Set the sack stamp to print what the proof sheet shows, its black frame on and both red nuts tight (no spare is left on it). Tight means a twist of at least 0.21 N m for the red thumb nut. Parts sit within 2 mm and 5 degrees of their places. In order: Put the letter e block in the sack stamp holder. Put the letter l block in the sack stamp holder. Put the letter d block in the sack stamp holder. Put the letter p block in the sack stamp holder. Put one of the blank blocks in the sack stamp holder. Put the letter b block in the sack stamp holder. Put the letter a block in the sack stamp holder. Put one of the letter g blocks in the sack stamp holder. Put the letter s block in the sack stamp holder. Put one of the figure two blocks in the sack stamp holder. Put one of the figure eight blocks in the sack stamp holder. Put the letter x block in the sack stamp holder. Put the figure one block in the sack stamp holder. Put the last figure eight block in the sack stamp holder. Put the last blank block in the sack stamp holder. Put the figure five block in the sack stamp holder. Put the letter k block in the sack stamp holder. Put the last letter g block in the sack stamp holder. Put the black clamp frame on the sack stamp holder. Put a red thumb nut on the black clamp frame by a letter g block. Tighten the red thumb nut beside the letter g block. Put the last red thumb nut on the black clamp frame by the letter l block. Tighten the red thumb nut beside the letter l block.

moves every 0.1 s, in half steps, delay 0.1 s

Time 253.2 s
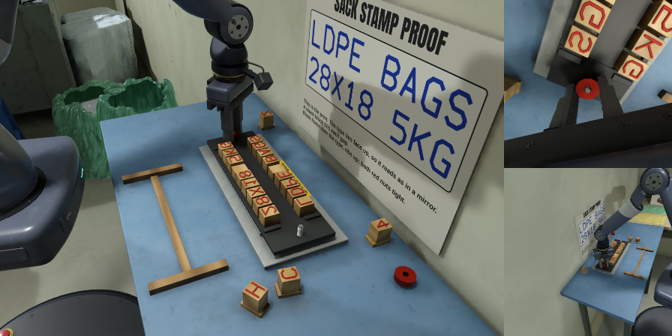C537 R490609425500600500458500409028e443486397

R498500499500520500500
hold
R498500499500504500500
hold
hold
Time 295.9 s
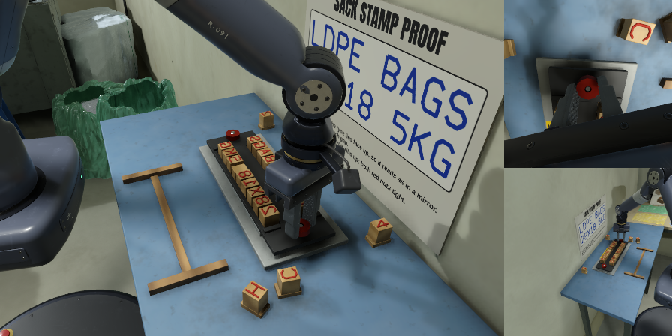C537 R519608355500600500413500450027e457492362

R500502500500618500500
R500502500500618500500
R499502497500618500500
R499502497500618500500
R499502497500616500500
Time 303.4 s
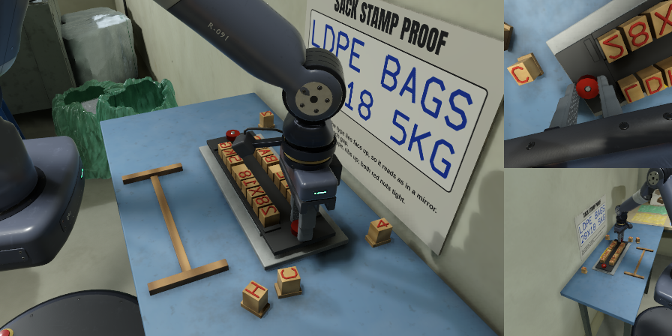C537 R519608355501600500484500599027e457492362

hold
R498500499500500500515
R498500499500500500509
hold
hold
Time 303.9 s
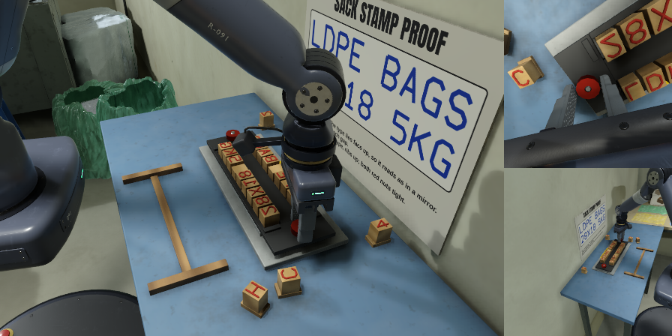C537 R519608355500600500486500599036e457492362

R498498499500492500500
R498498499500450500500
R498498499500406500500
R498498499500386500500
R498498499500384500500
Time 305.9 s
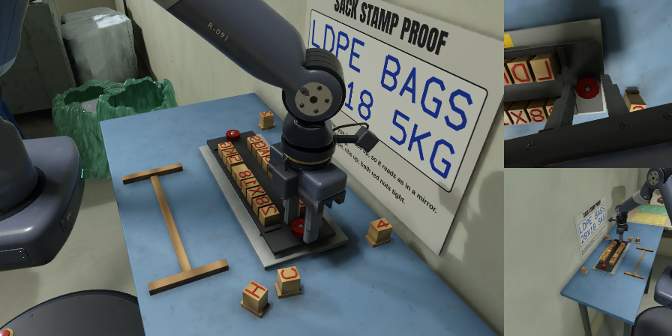C537 R519608355500600500562500422036e457492362

R500498500500380500500
R498500499501384498500
R498500499501384498500
R498498499498382499500
R500498500498380499500
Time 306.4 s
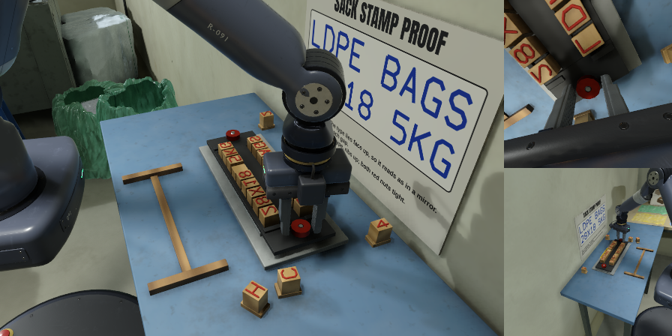C537 R519608355500600501598500521036e457492362

R498498499500382500500
R498500499500390500479
R498500499500430500500
hold
hold
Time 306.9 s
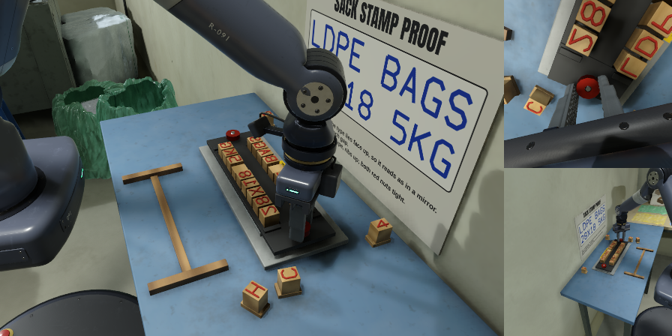C537 R519608355500600500538500592028e457492362

R498498499501508498500
R498498499500550500500
R497498498500594500500
R498498499500614500500
R498498499500616500500
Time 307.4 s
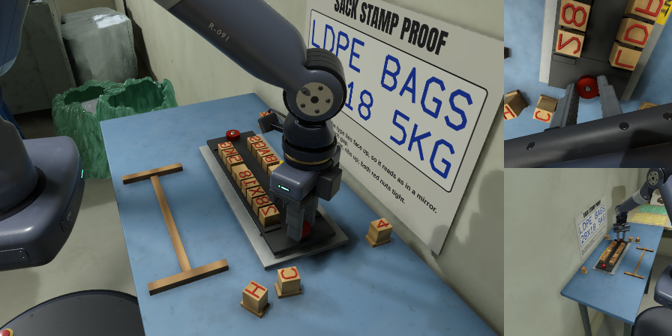C537 R519608355500600500568500573027e457492362

R498498499500618500500
R498500499500620500500
R498500499500616500500
R498500499502618501500
R498500499502616501500
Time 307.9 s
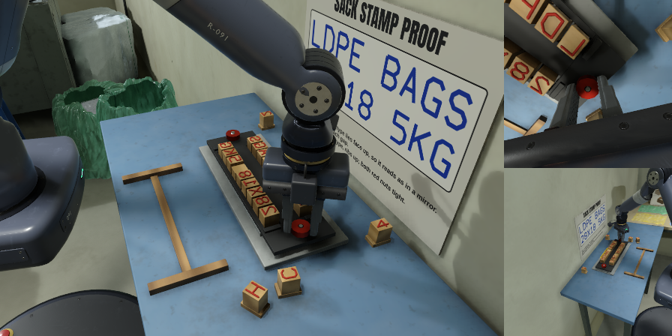C537 R519608355500600500596500472027e457492362

R498500499500620500500
R498498499500618500500
R500498500500618500500
R500498500500616500500
R501498498502620501500
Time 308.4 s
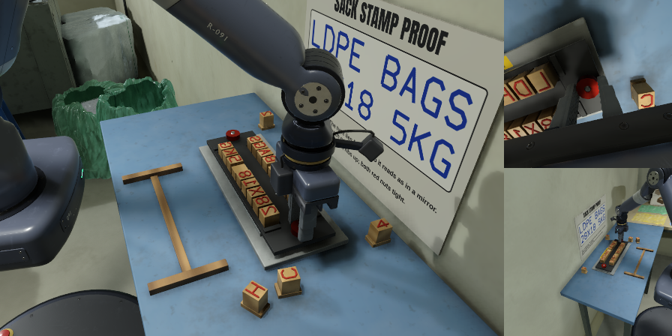C537 R519608355500600500519500402027e457492362

R499498497500618500500
R499498497500618500500
R499498497500616500500
R499498497500618500500
R499500497500620500500
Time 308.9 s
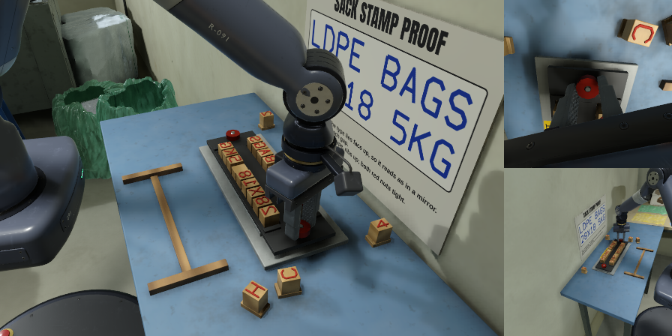C537 R519608355500600501421500439027e457492362

R499500497500618500500
R499500497500620500500
R499500497500618500500
R498500496499618502500
R497500498499616502500
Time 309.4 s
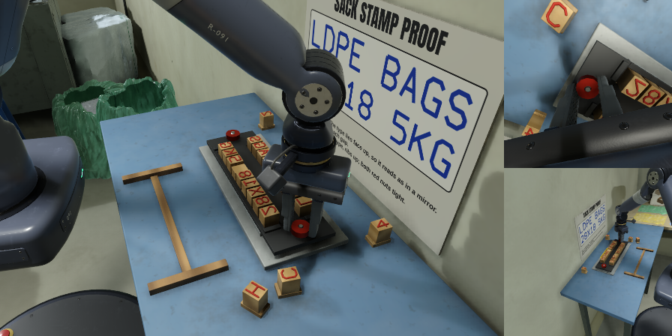C537 R519608355500600501411500545027e457492362

R497500498500618500500
R497498498500610500500
R497498498499568502500
R497498498499524502500
R497498498500504500500
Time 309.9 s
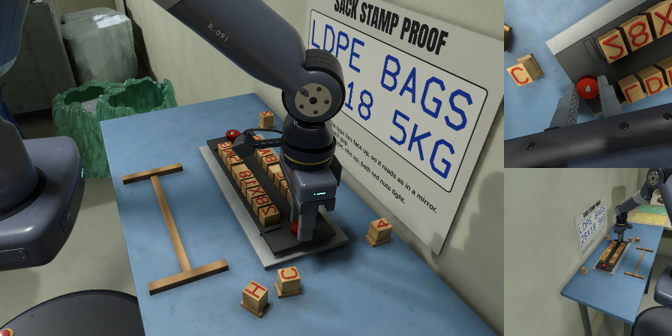C537 R519608355500600500484500599027e457492362

hold
hold
R497498498500500500514
R497498498500500500508
hold
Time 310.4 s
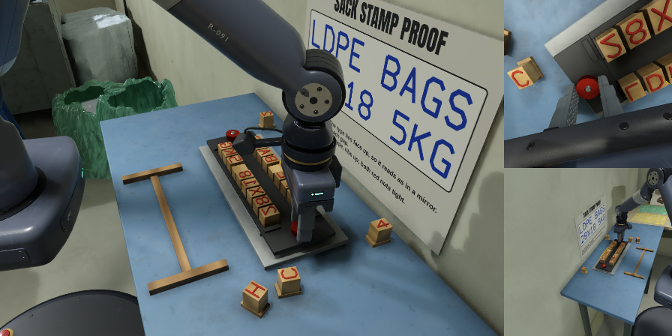C537 R519608355500600500487500599033e457492362

R498500499500498500500
R498500499500490500500
R500498500500450500500
R499498502500408500500
R497500501500386500500
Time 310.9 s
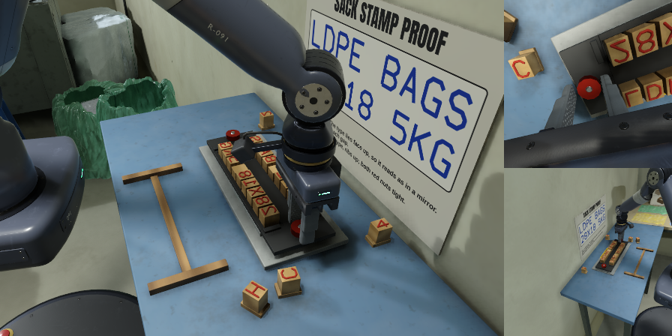C537 R519608355500600500461500592035e457492362

R497500501500384500500
R498498499500382500500
R498498499500384500500
R498498499501382498500
R498498499501382498500
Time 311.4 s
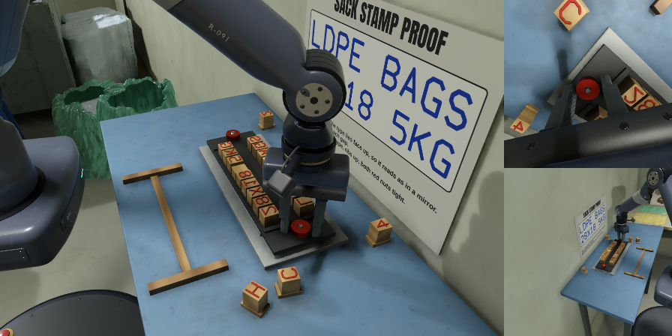C537 R519608355500600500400500507035e457492362

R498498499500382500500
R498498499498382499500
R499500502500382500500
R499500502500382500500
R500498500500382500500
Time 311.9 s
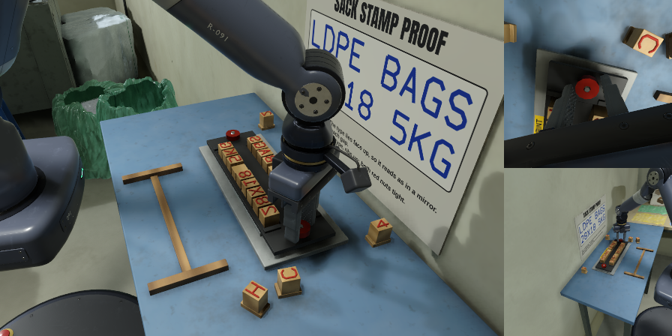C537 R519608355500600500449500414035e457492362

R498498499500382500500
R498498499500384500500
R498500499500382500500
R498498499501382498500
R498498499501382498500
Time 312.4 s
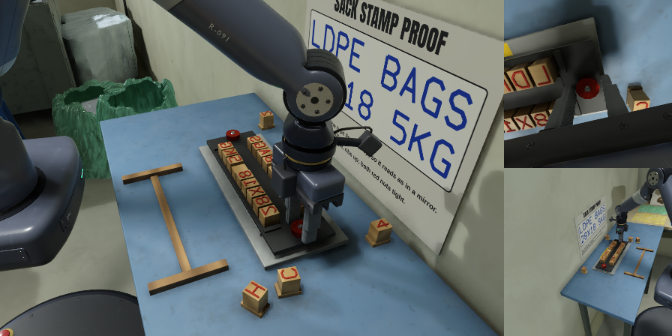C537 R519608355500600500554501416035e457492362

R498498499498382499500
R500500500498382499500
R499498502500382500500
R497498501500382500500
R498498499501382498500
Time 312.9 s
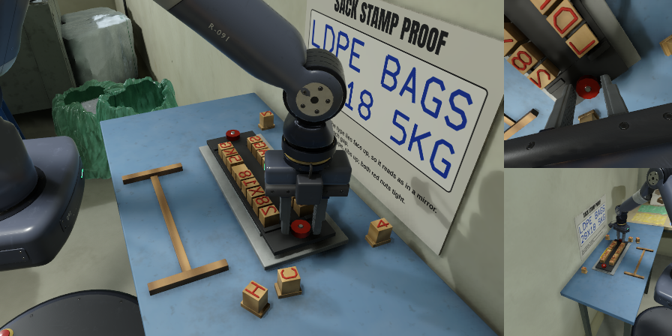C537 R519608355500600500599500511035e457492362

R498500499501384498500
R498500499498384499500
R498500499498388499480
R498498499500432500500
R498498499500476500500
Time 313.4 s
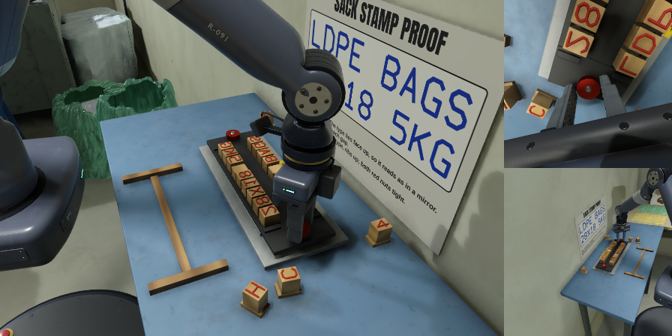C537 R519608355500600500541500591029e457492362

R498498499500496500500
R498498499500508500500
R498498499500550500500
R498498499500594500500
R498498499500614500500
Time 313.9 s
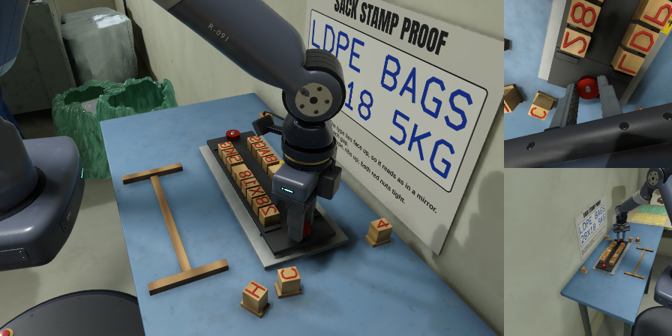C537 R519608355500600500560500580027e457492362

R498498499500616500500
R500498500500618500500
R500498500500618500500
R500498500500618500500
R498498499502618501500
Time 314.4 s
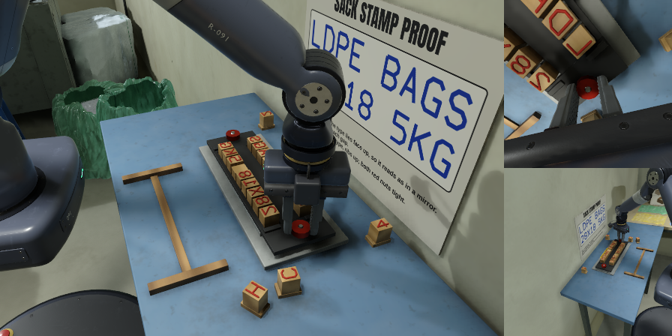C537 R519608355500600500599500484027e457492362

R498498499502620501500
R498498499500620500500
R498498499500618500500
R498498499500618500500
R498498499500616500500
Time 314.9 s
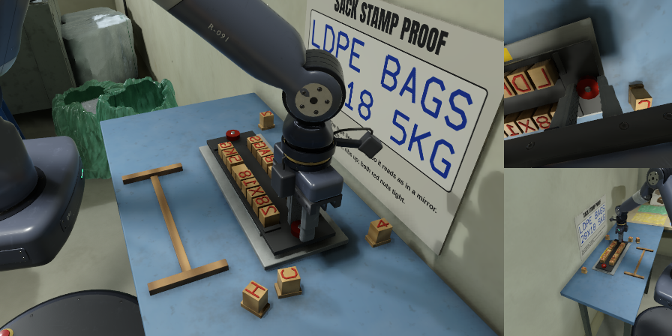C537 R519608355500600500529500404027e457492362

R498498499500616500500
R498498499500618500500
R498498499502620501500
R498498499502620501500
R498498499500620500500
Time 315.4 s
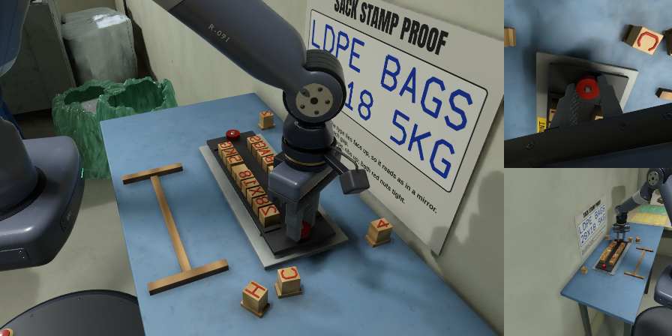C537 R519608355500600500428500431027e457492362

R498498499500618500500
R498498499500618500500
R498498499500620500500
R498498499500618500500
R498498499500616500500
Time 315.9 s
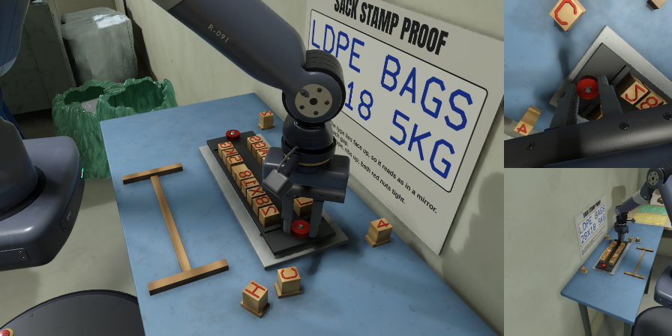C537 R519608355500600500406500534027e457492362

R498498499500616500500
R498498499500618500500
R498500499500612500500
R498500499500570500500
hold
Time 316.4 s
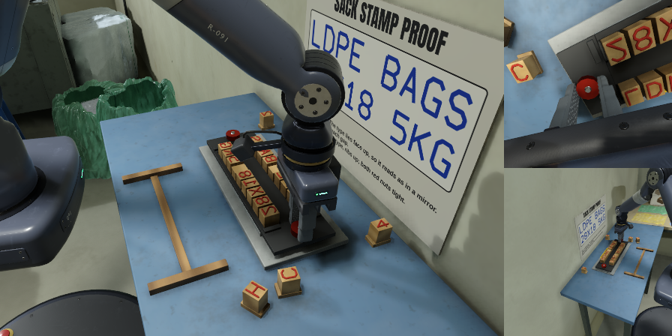C537 R519609355501600500484500599027e457492362

R498498499500504500500
hold
hold
R498498499500500500515
R498498499500500500508
hold
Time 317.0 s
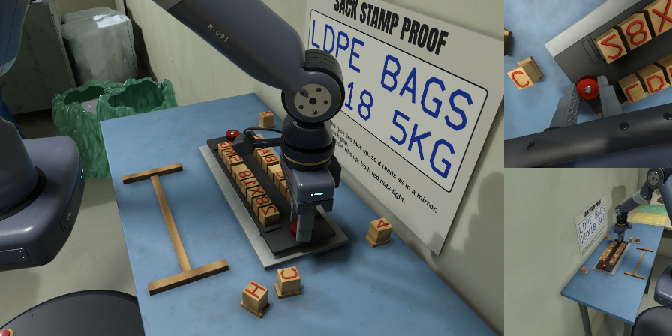C537 R519609355501600500486500599029e457492362

hold
R500500500500492500500
R500500500500454500500
R497500501500412500500
R497498501500394500500
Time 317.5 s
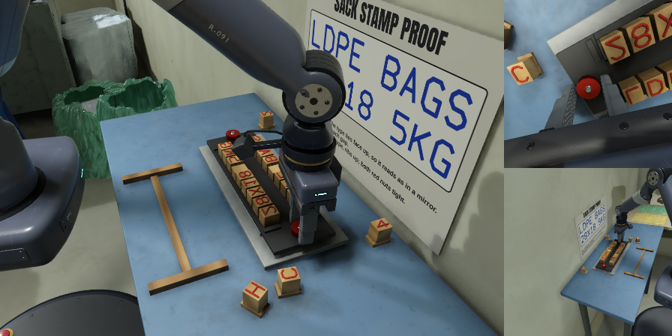C537 R519609355500600500471500596035e458492362

R498498499500388500500
R498498499500388500500
R498500499500390500500
R500500500500390500500
R500498500500388500500
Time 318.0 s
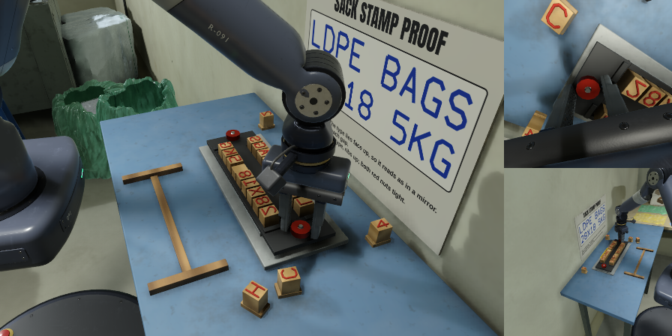C537 R519609355500600500403500525035e457492362

R498498499500390500500
R498498499500388500500
R498500499500390500500
R497500501500388500500
R497500501500390500500
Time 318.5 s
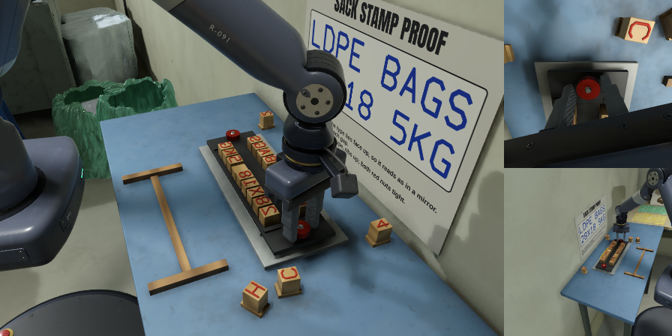C537 R519609355500600500430500428035e458492362

R498498499500388500500
R498498499500386500500
R498498499501388498500
R500498500501388498500
R500498500500390500500
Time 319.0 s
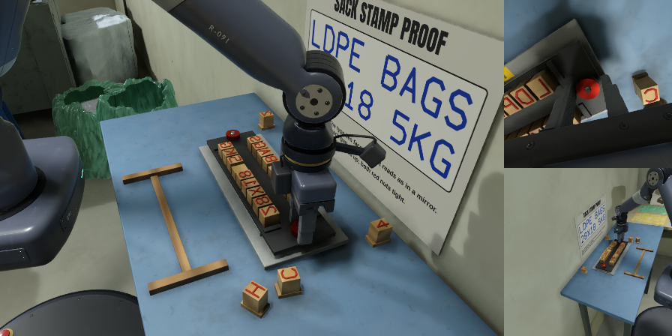C537 R519609355500600501528500404035e457492362

R498500499498388499500
R498500499498398499480
R497498501500434500500
R499498502500474500500
R498498499
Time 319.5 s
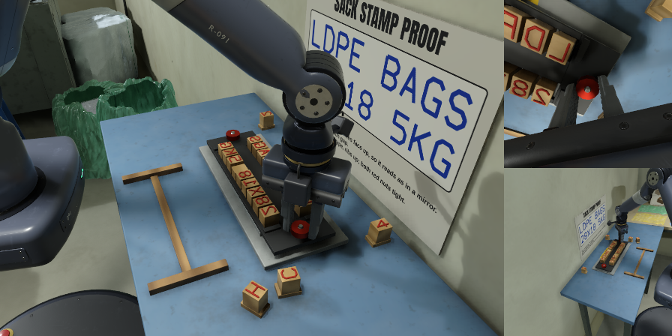C537 R519609355500600500592500461028e458492362

R498498499500508500500
R498498499500546500500
R498498499500586500500
R498498499500606500500
R498498499500610500500
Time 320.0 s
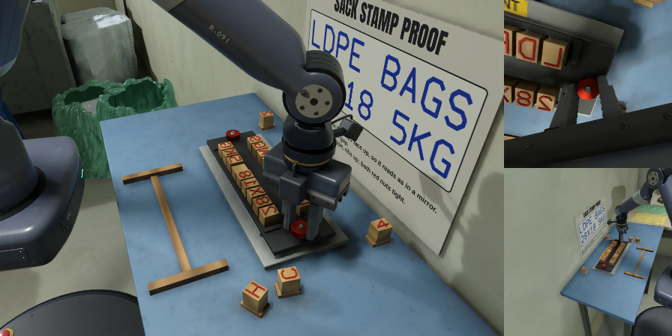C537 R519609355500600500576500435027e458492362

R498498499500610500500
R498498499500608500500
R498498499500610500500
R498500499500610500500
R498500499500608500500
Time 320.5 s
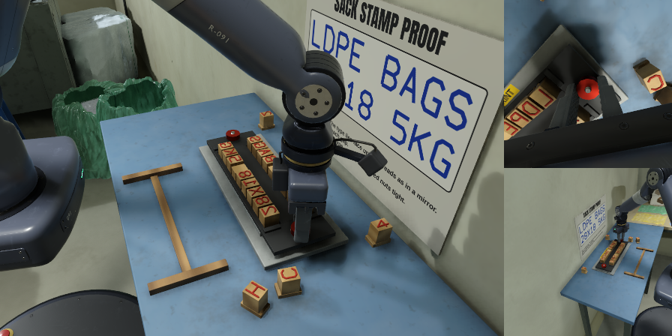C537 R519609355500600500484500401027e458492362

R498500499500604500500
R498498499500578500500
R498498499500550500500
R498498499500534500500
R499498497500532500500
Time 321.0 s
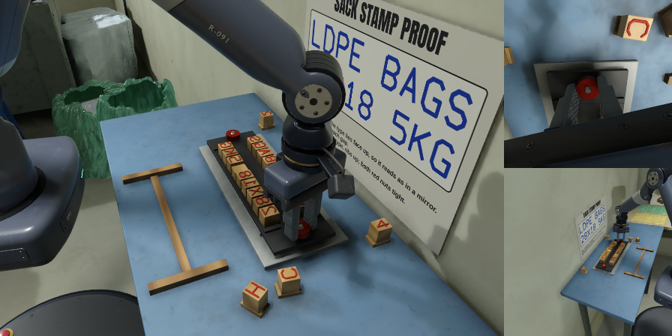C537 R519609355500600500419500442027e458492362

R498498499502532501500
R498498499500534500500
R498498499500534500500
R498498499500532500500
R498498499500524500500
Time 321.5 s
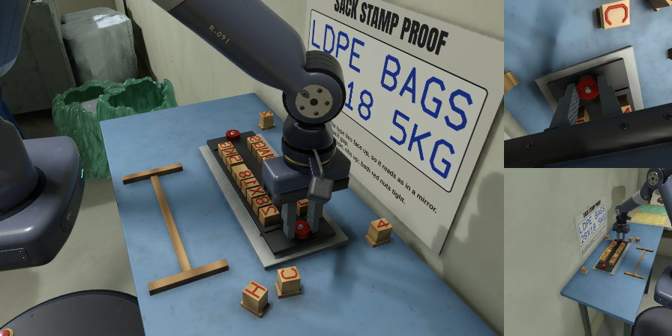C537 R519609355500600500405500469027e458492362

R498498499500516500500
R498498499500496500500
hold
hold
hold
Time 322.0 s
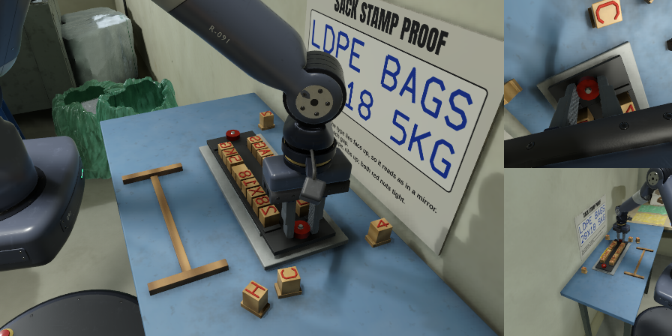C537 R519609355500600500403500476027e458492362

hold
R497498501500514500500
R497498501500528500500
R498500499500522500500
hold
R498500499
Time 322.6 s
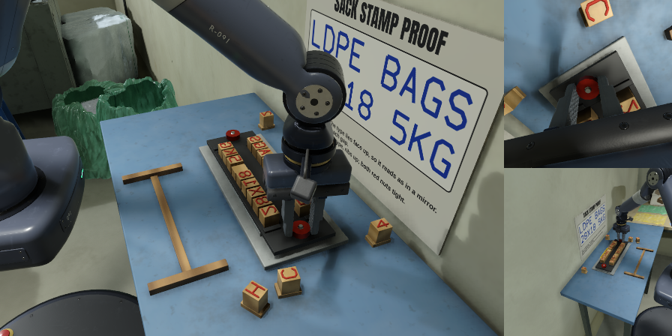C537 R519609355500600500401500488028e458492362

hold
R498500499500502500515
R498500499500502500512
hold
hold
R500496500
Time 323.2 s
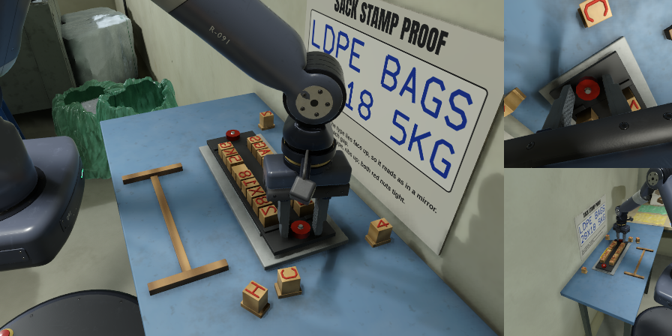C537 R519609355500600500401500489040e458492362

R499486502
R499472502
R497452501
R498434499500500500537
R491418499
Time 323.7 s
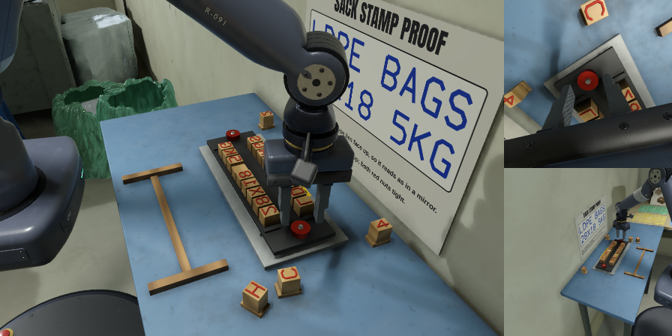C537 R519601355500600500401500489040e455490363

R481408500500500500540
R468404502500500500540
R457410502500500500540
R450422505500500500540
R452438507500500500532
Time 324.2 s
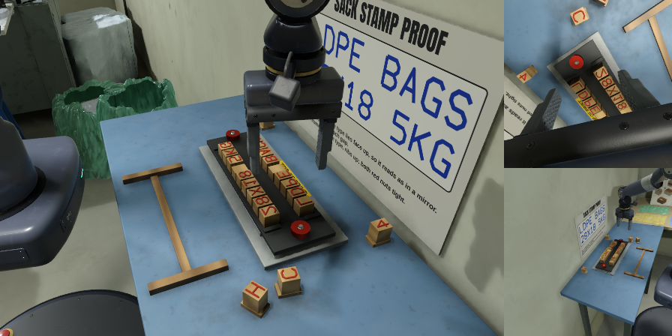C537 R512577356501600500401501489083e440479364

R459456506
R472472504
R486488501
R496496500
hold
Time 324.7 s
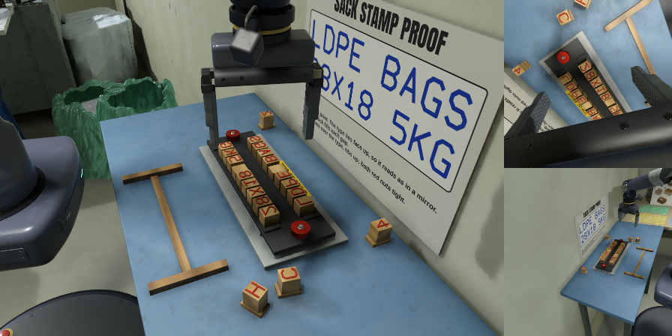C537 R504569357501600500401501489110e428474366

hold
hold
hold
hold
hold
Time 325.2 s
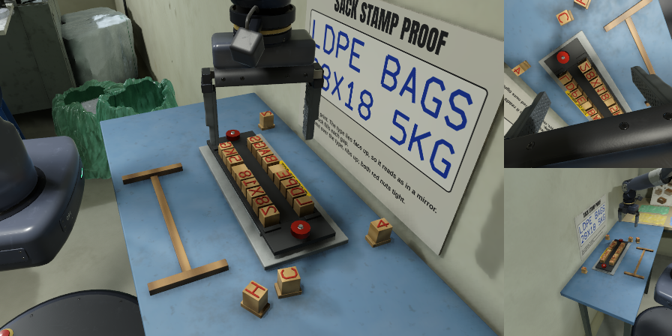C537 R504569357500600500401500489110e428474366

R498500499
hold
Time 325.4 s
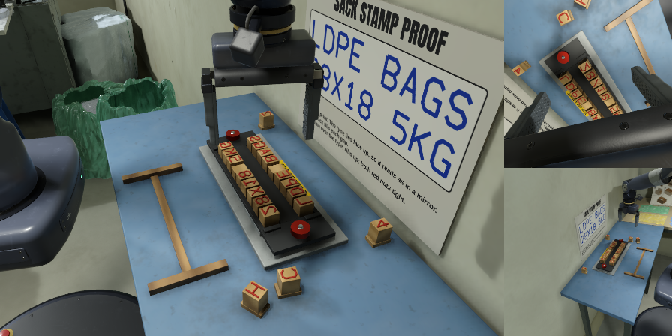C537 R504569357500600500401500489110e428474366

hold
hold
hold
hold
hold
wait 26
done
